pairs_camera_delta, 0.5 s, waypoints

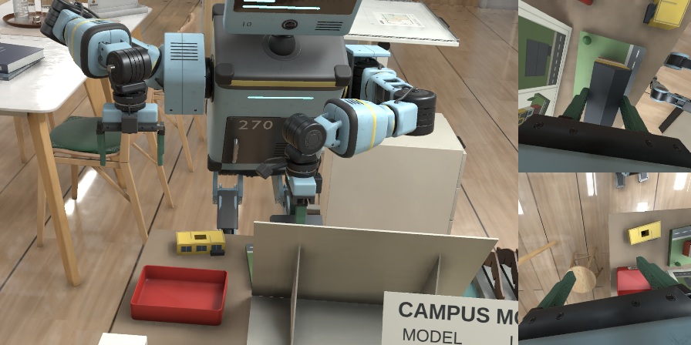R -275 -29 1429, -5 90 42, 99 0 13, 110. L 82 108 1443, -5 90 43, -11 -43 90, 56. Base. Camera 1568, 5 -90 -43

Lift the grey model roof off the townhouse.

R: position x=+0 y=+0 z=+0 | L: position x=+0 y=-3 z=-1 grip=-12 | base forward=+0 left=+0 turn_left=+0.0
